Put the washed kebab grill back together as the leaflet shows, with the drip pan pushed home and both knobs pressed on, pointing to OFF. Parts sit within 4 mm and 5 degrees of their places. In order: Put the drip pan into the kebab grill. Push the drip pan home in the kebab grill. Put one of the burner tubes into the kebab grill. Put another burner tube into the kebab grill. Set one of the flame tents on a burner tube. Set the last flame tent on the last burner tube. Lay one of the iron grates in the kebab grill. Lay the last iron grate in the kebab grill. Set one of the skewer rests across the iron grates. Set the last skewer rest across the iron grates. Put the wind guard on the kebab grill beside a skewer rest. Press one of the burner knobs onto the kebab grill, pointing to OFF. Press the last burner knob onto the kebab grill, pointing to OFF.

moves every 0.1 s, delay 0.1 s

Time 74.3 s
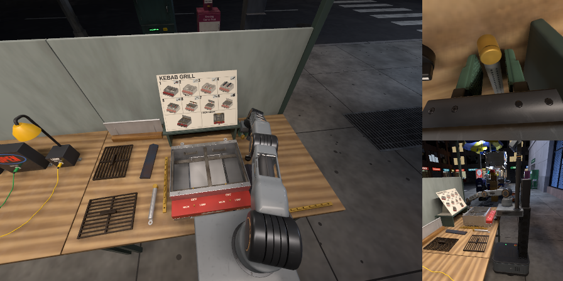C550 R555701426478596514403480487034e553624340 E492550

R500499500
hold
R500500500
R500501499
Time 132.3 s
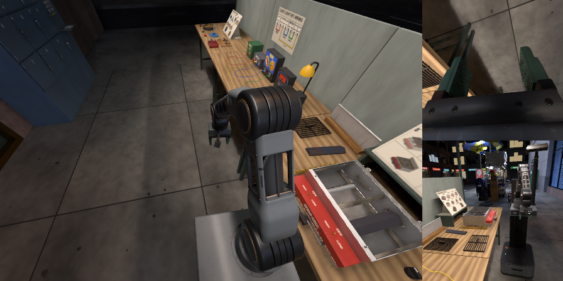C550 R513654371500600500400500493072e530553306 E492550

R501500500 B500500508
B503500502
B510500500
B520500499
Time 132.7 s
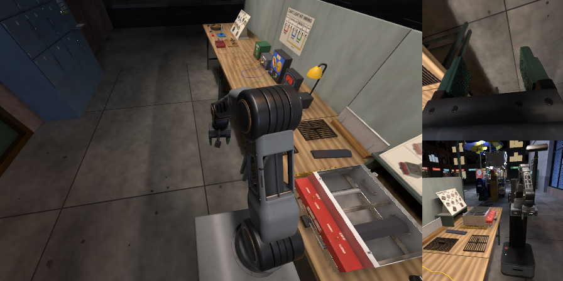C550 R513654371500600500400500493072e530553306 E492550

B532500500
B542500500
B550500500
B556500500
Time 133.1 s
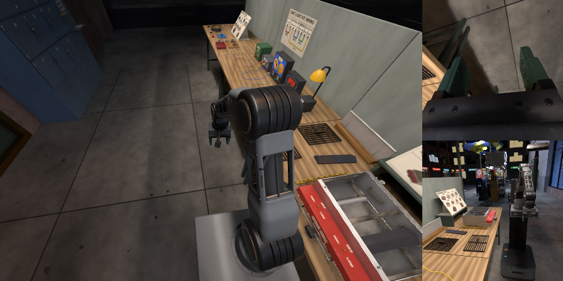C550 R513654371500600500400500493072e530553306 E492550

B563500500
B567500500
B569500500
B569500501
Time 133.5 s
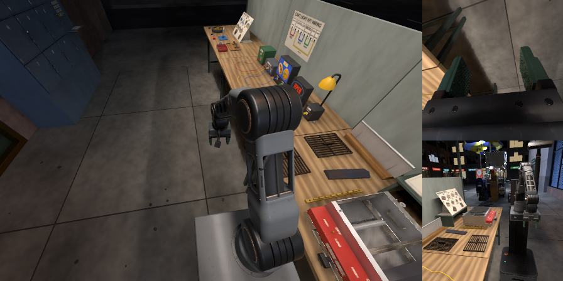C550 R513655371500600500400500493072e530553306 E492550

B566500501
B562500501
B556500500
B550500500
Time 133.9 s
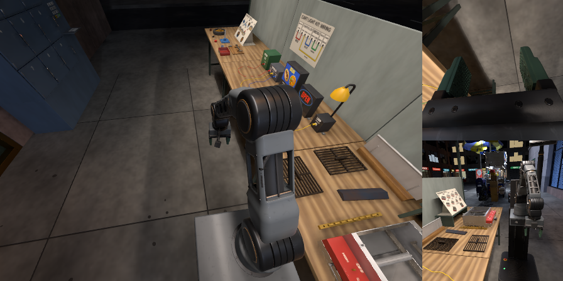C550 R513655371500600500400500493072e530553305 E492550

B541500500
B530500501
B519500500
B509500500
